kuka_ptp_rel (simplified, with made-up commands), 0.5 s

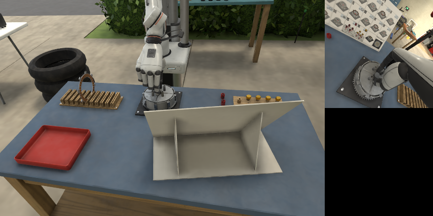R joints -14 -6 135 -34 21 34, 528 107 85, -1 0 -100, 100 0 -1, 9, tips 21 44 177, 22 88 179, 9 62 106, -14 57 94, -30 56 85. Torso joints 475. Base. Camera 1304 316 636, -75 -19 -64, -19 98 -7

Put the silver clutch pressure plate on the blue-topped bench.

PTP_REL {A1 0.00, A2 -0.01, A3 0.00, A4 -0.06, A5 0.00, A6 0.07}
GRIP(0.0)
SET_thumb({thumb_x 2.6, thumb_y 17.2, thumb_z -5.6})
SET_index({index_x 2.6, index_y -17.1, index_z -6.7})
SET_middle({middle_x 0.3, middle_y -0.5, middle_z -8.5})
SET_ring({ring_x 0.1, ring_y -0.1, ring_z -8.0})
SET_little({little_x 0.9, little_y 0.7, little_z -6.5})
